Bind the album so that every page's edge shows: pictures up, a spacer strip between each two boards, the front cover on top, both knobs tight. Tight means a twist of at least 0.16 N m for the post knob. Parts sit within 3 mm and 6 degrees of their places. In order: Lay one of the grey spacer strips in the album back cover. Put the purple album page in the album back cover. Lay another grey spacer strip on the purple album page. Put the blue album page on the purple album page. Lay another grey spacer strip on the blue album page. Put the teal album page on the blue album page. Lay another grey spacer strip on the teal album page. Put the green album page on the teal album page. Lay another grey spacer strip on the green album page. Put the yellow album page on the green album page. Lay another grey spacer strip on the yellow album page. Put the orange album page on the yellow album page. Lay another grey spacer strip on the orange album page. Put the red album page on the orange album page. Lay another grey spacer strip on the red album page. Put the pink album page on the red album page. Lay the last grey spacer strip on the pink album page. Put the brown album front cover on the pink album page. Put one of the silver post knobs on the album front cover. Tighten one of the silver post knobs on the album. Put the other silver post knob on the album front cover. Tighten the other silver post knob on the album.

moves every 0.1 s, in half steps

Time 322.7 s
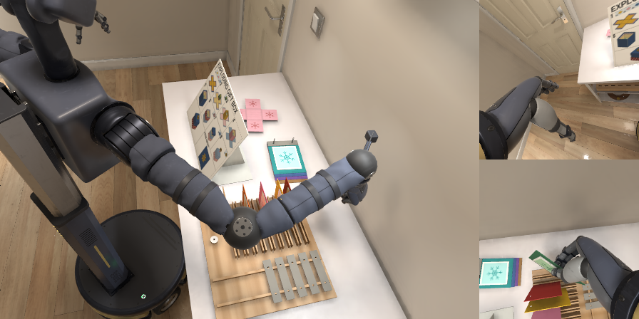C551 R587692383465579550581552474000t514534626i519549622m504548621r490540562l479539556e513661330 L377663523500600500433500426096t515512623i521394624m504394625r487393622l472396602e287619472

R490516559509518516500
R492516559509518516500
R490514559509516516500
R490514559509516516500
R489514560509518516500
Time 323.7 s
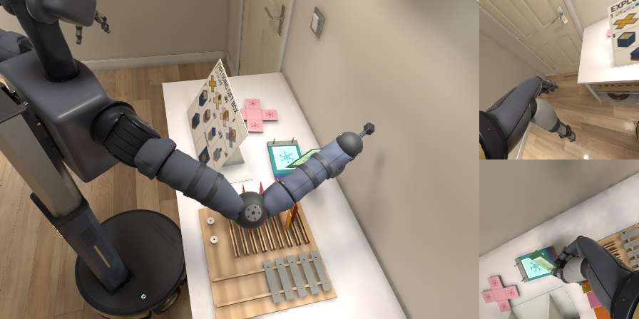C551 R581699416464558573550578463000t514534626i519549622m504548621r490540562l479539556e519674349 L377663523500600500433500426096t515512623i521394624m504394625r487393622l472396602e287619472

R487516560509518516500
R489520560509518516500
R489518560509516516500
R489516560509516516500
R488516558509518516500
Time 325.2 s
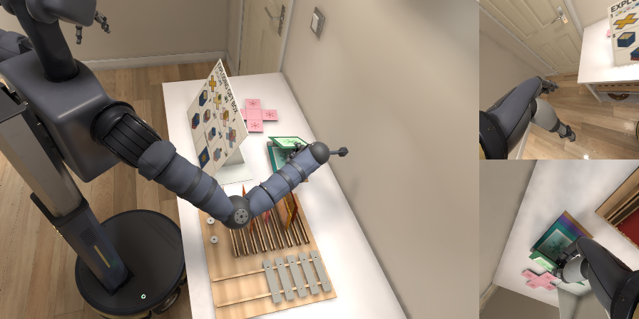C551 R568720442485527595501596472000t514534626i519549622m504548620r490540562l479539556e510694357 L377663523500600500433500426096t515512623i521394624m504394625r487393622l472396602e287619472

R490516495504504505500
R495506497
R498504499
hold
R500500500
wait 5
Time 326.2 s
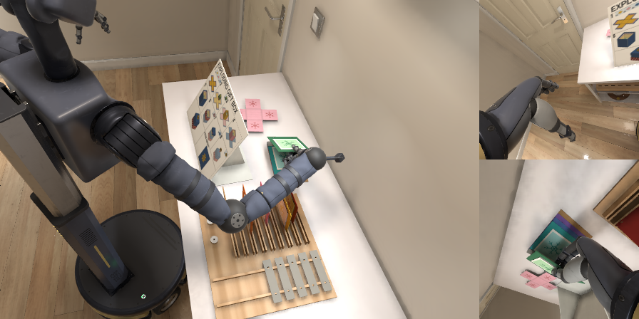C551 R567722441486526596498597474000t514534626i519549622m504548621r490540562l479539556e508696356 L377663523500600500433500426096t515512623i521394624m504394625r487393622l472396602e287619472

Rt504519494i500503502m499504503
Rt504520493m499506504
Rt504520493i500503502m499507504
Rt503520492i500501501m500504503
R500500500500502500500t502520491i499496499m501499501
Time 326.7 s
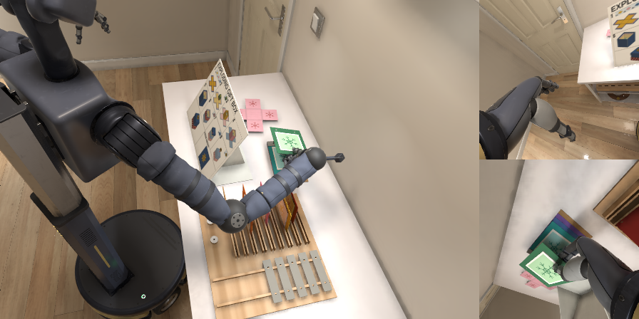C551 R567722441486526596498596474000t517546622i519560627m503558627r490540562l479539556e508695356 L377663523500600500433500426096t515512623i521394624m504394625r487393622l472396602e287619472

Rt502519491i499492498m501495499
hold
hold
hold
R500500500499498498500t498499499
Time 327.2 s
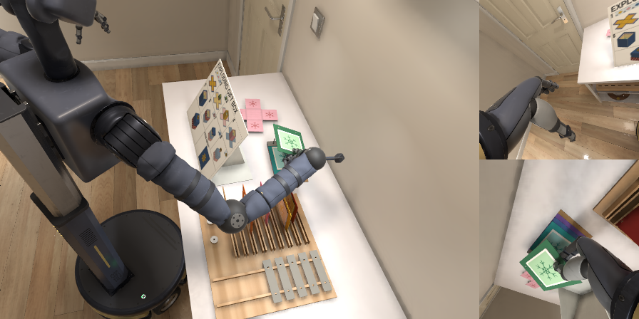C551 R567722441487526596498596474000t518548622i518562627m504557627r490540562l479539556e508696356 L377663523500600500433500426096t515512623i521394624m504394625r487393622l472396602e287619472

R500502500498498494500t497498500
R502502499499496490500t496498499
R501504498499496488500t497503499m500496498
R501506498500496487500t498509497m500495497
R501506498500494485500t499512496m501494497
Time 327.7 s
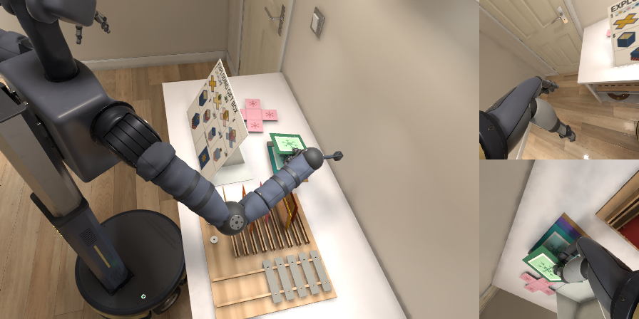C551 R567723441486528595508596473000t516542623i518557626m503555626r490540562l479539556e507696354 L377663523500600500433500426096t515512623i521394624m504394625r487393622l472396602e287619472

R501508498498494486500
R501508498498496486500
R499508498500496485500
R499506498500494485500
R499506498500494485500
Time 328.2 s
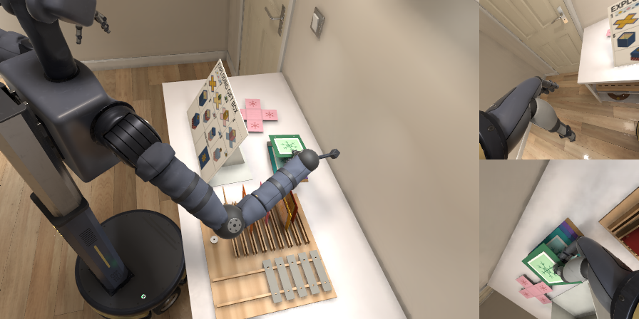C551 R567725440485531594523594473000t516543623i518558627m504555626r490540562l479539556e505697352 L377663523500600500433500426096t515512623i521394624m504394625r487393622l472396602e287619472

R499506498500496485500
R499506498499498490500
R502504499498498494500
hold
R500500500
hold
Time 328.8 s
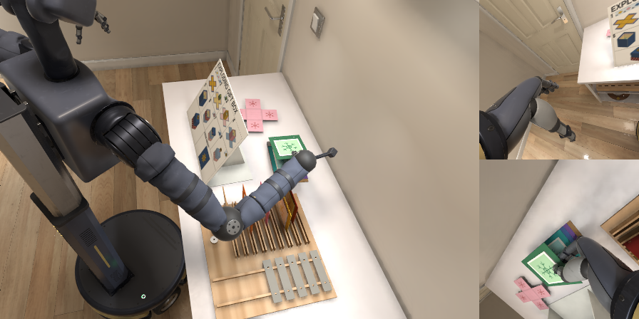C551 R567726440485533593529592473000t516543623i518558627m504555626r490540562l479539556e505697351 L377663523500600500433500426096t515512623i521394624m504394625r487393622l472396602e287619472

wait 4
R499500502
R497498503502502499500
R497498503
hold
R500502500
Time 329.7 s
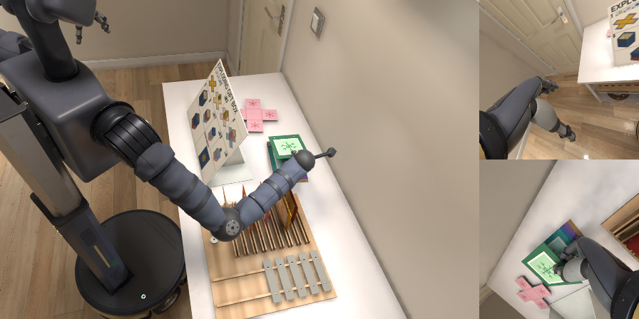C551 R567726440486532594529592473000t516543623i518558627m504555626r490540562l479539556e504697351 L377663523500600500433500426096t515512623i521394624m504394625r487393622l472396602e287619472

R500504500
R500506500
R498506499
R498508499
R500506500
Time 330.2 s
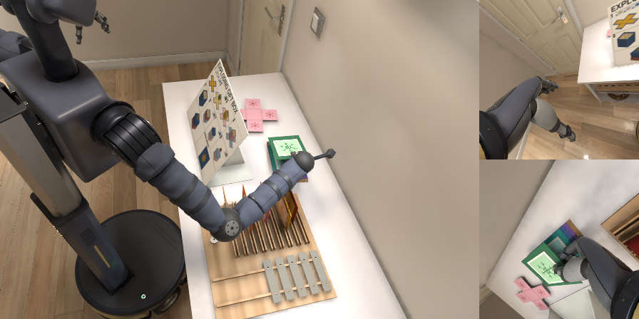C551 R567728440486532594529592473000t516543623i518558627m504555626r490540562l479539556e504698351 L377663523500600500433500426096t515512623i521394624m504394625r487393622l472396602e287619472

R502506499
R500506500
R500506500
R500504500
hold
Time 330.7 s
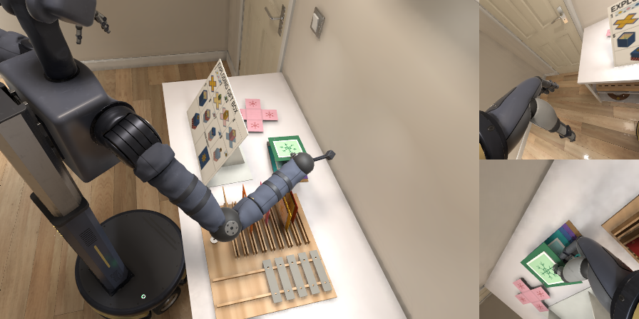C551 R567729440486532594529592473000t516543623i518558627m504555626r490540562l479539556e503698351 L377663523500600500433500426096t515512623i521394624m504394625r487393622l472396602e287619472

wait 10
R500502500
R499502498
hold
hold
R502500499
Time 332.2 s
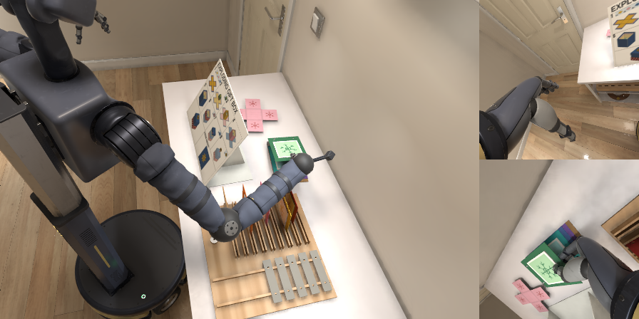C551 R567730440486532594529592473000t516543623i518558627m504555626r490540562l479539556e503698351 L377663523500600500433500426096t515512623i521394624m504394625r487393622l472396602e287619472

R502502499
R500504500
R500506500
R500506500
R500504500
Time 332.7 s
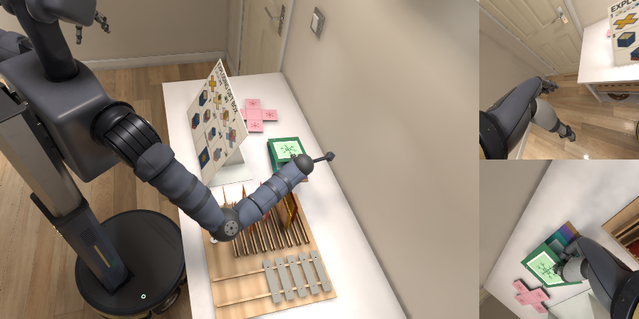C551 R567731440486532594529592473000t516543623i518558627m504555626r490540562l479539556e503699351 L377663523500600500433500426096t515512623i521394624m504394625r487393622l472396602e287619472

R500504500
hold
hold
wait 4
R498502501496500499500
R499504502
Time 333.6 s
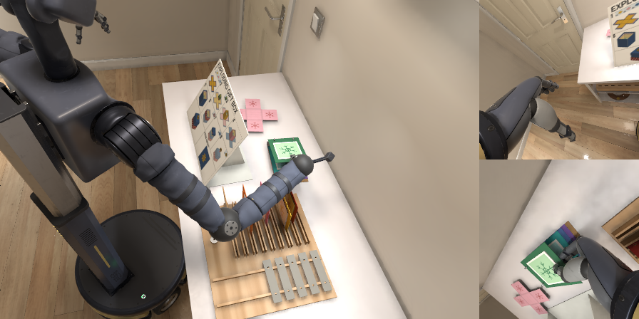C551 R567732440486533593529591472000t516543623i518558627m504555626r490540562l479539556e503699351 L377663523500600500433500426096t515512623i521394624m504394625r487393622l472396602e287619472

R501502504496500499500
R501504502494500500500
hold
R498500501
hold
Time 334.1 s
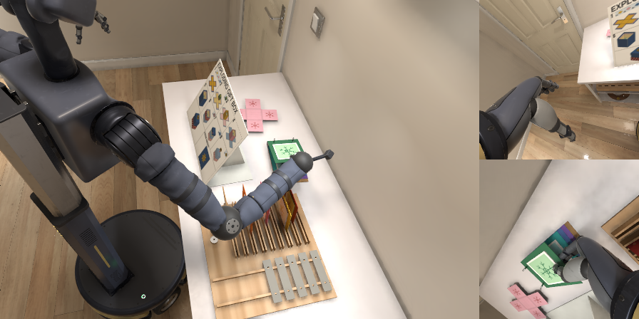C551 R567733440486537592530590469000t516543623i518558627m504555626r490540562l479539556e504698352 L377663523500600500433500426096t515512623i521394624m504394625r487393622l472396602e287619472

hold
R500500500
hold
Rt499508497i500495499m500496498
Rt500503499i500498499m500499499
Rt500499500i500501500m500501500
Rt500498500i500502500m500502500
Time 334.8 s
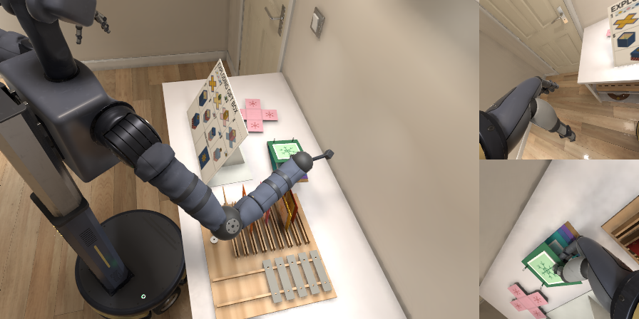C551 R567732440486537592530590469000t516542623i518559627m504556626r490540562l479539556e504698352 L377663523500600500433500426096t515512623i521394624m504394625r487393622l472396602e287619472

Rt500496500i499503500m500503500
Rt500496500i499504500m500504500
Rt499494501i502504499m501505500r500500502l500500502
Rt499494501i504501499
Rt499495501i505500499m501502499r500500502
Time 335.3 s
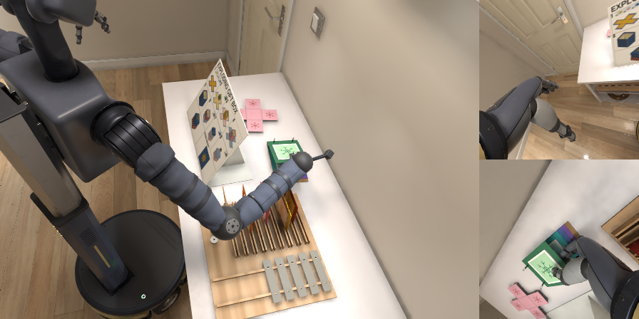C551 R567732440486536592530590469012t516535624i519563626m505562626r490540564l479539557e504698352 L377663523500600500433500426096t515512623i521394624m504394625r487393622l472396602e287619472

Ri503499499m501500499r500500502l500500502
Ri503499500
Rt500499500m501500500
Ri501499500
R500502500498500501500
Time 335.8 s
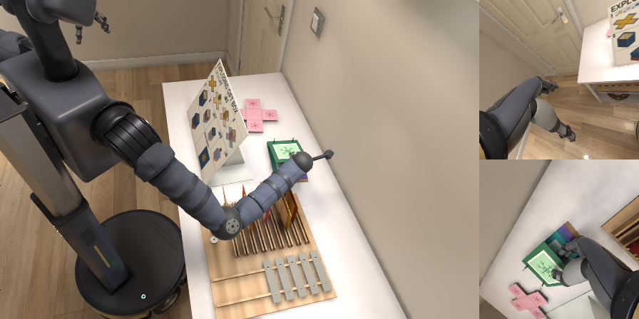C551 R567733440486537592530590469015t515532624i524562626m506562625r490540566l479539559e504698352 L377663523500600500433500426096t515512623i521394624m504394625r487393622l472396602e287619472

R500504500497502503500
R501510498493504506500
R503512495488504508500
R502510493484504509500
R502504493484506509500
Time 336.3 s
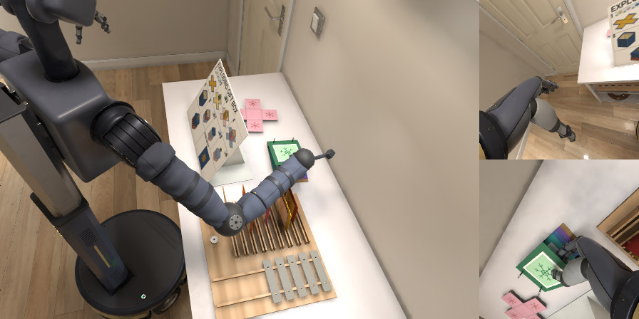C551 R567735439487544589523588459015t515532624i523562626m506562625r490540566l479539559e506697354 L377663523500600500433500426096t515512623i521394624m504394625r487393622l472396602e287619472

R502504491484506509500
R503504491484506511500
R503504491483508511500
R503502491482508510500
R502506485481506506500
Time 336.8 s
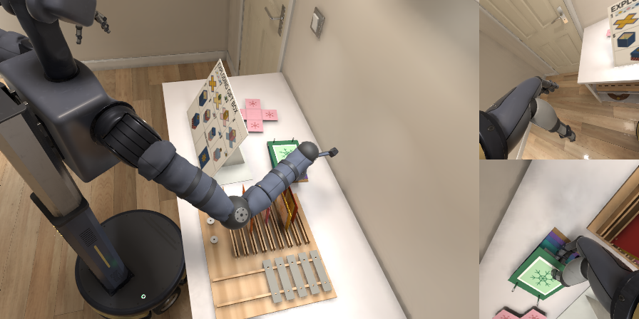C551 R568737436488557582512582445015t515532624i523562626m506562625r490540566l479539559e509694358 L377663523500600500433500426096t515512623i521394624m504394625r487393622l472396602e287619472

R500504479482502503500
R502482479482500501500
R503456480483500499500
R500446487483500499500
R498454492485500498500
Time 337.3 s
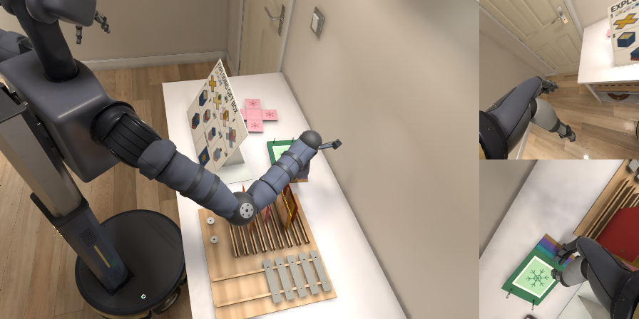C551 R568729431488569571511572432015t515532624i523562625m506562625r490540566l479539559e513690359 L377663523500600500433500426096t515512623i521394624m504394625r487393622l472396602e287619472

R499466498489500499500
R499478498494500500500
R502490499
hold
R500500500
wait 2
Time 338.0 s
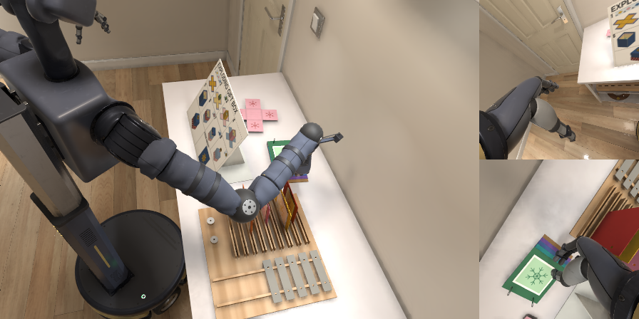C551 R568725431489572569511570429015t515532624i523562625m506562625r490540566l479539559e515688360 L377663523500600500433500426096t515512623i521394624m504394625r487393622l472396602e287619472

Re496508507
Re491520517
Re487528525
Re488526522
hold
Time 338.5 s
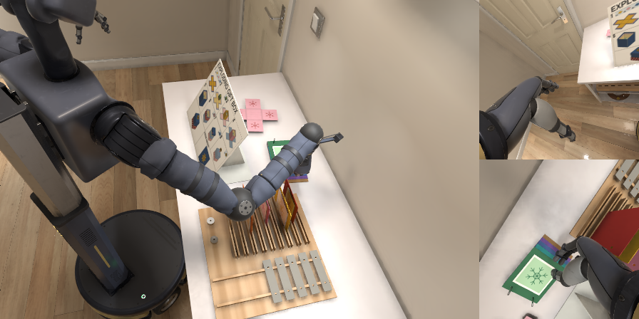C551 R568725431489572569511570429015t515532624i523562625m506562625r490540566l479539559e512692364 L377663523500600500433500426096t515512623i521394624m504394625r487393622l472396602e287619472

hold
hold
R503500495498498499500t500494500i500506500m500506500
R508498485498496499500t500492500i500508500m500508500
R515498473497492497500
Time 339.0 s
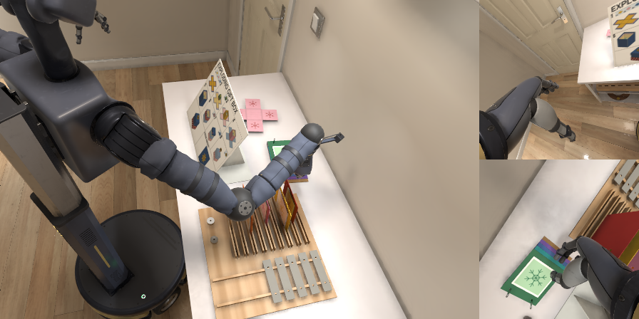C551 R570725429488573568514569429027t515526624i523568625m506568625r490540566l479539559e513692364 L377663523500600500433500426096t515512623i521394624m504394625r487393622l472396602e287619472

R521496458496490495500
R529494443496486493500
R536490431495480491500
R539490422495478489500
R540492417492476488500
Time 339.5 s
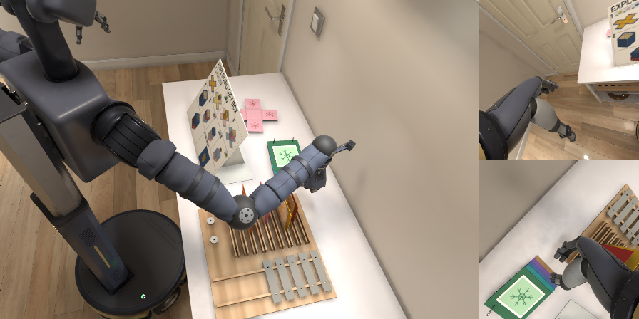C551 R578724411483577562531564429031t515524624i524570625m506570625r490540566l479539559e514687354 L377663523500600500433500426096t515512623i521394624m504394625r487393622l472396602e287619472

R541492415492476488500
R541492413492476488500
R536494412490474486500
R531496414490474486500
R522496418492472486500
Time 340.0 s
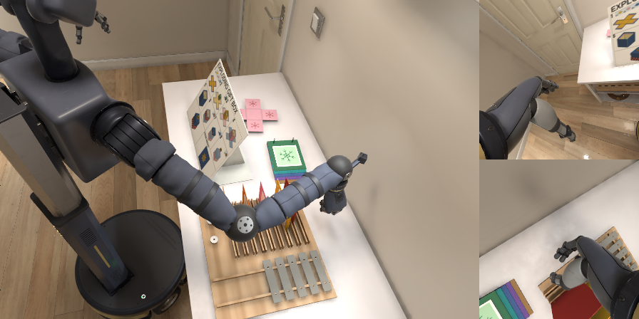C551 R587722388479584551554553435031t515524624i524570625m506570625r490540566l479539559e513679342 L377663523500600500433500426096t515512623i521394624m504394625r487393622l472396602e287619472

R515496425492472486500
R511496430489472484500
R509498433489472484500
R507500433490472486500
R507498433490472486500
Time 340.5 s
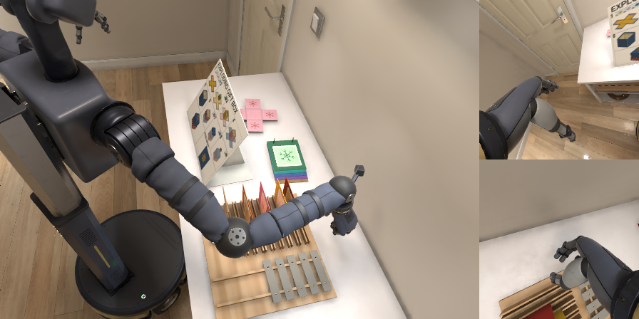C551 R590722368479590537576539448031t515524624i524570625m506570625r490540566l479539559e508673330 L377663523500600500433500426096t515512623i521394624m504394625r487393622l472396602e287619472

R506498436492470486500
R504500436492470486500
R493502440492472486500
R480502446490472486500
R463504453490472486500
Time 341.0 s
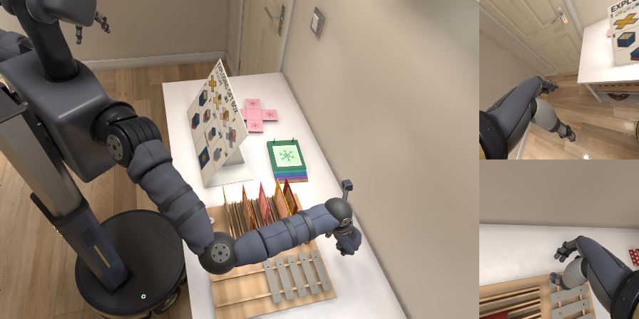C551 R588722352482596524592525469031t515524624i524570625m506570625r490540566l479539559e500674320 L377663523500600500433500426096t515512623i521394624m504394625r487393622l472396602e287619472

R446506460490472486500
R437508462492472486500
R435508465492472486500e418532464
R435510463490472486500
R433510464490470486500
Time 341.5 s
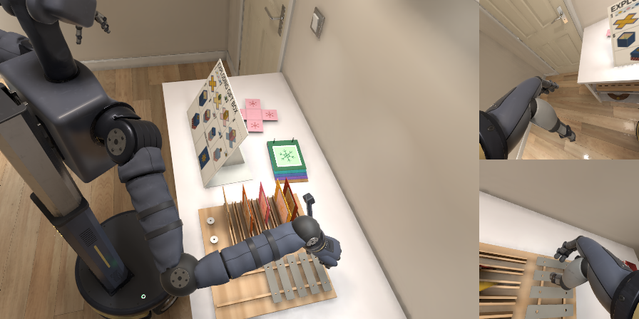C551 R572724341491599511599510493031t515524624i524570625m506570625r490540566l479539559e479683311 L377663523500600500433500426096t515512623i521394624m504394625r487393622l472396602e287620472

R433508465492470488500
R433508465492472488500
R430510462492472488500
R427514463492472488500e404524501
R428526467493480490500
